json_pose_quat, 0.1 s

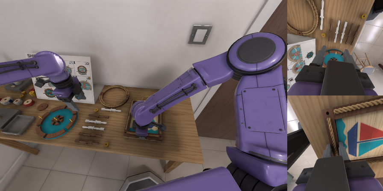R 346 -63 34, 0 0 -100, 94 -33 0, 26. L 504 213 183, 0 0 -100, -94 33 0, 59. Base. Camera 127 -17 595, 64 -15 -75, -22 -98 0
{"right": {"position": [0.346, -0.063, 0.034], "rotation": [0.001, -0.816, -0.577, 0.001], "gripper": 0.026}, "left": {"position": [0.504, 0.213, 0.183], "rotation": [0.000, -0.580, 0.815, 0.000], "gripper": 0.059}, "base": [0.000, 0.000, 0.000]}

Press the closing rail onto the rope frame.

{"right": {"position": [0.346, -0.063, 0.035], "rotation": [0.000, -0.817, -0.577, 0.000], "gripper": 0.040}}
